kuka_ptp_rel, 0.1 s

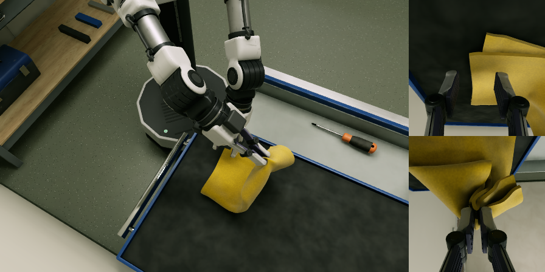R joints 116 -16 40 53 -37 -61, 837 47 1147, 55 56 -62, -71 71 0, 7. L joints 121 -19 67 39 -34 -55, 728 8 1006, 31 -31 -90, 70 71 0, 40. Torso joints 700. Camera 1087 -117 1766, -47 9 -88, 28 96 -5

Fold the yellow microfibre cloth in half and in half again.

R: GRIP(6.7)
L: GRIP(39.0)
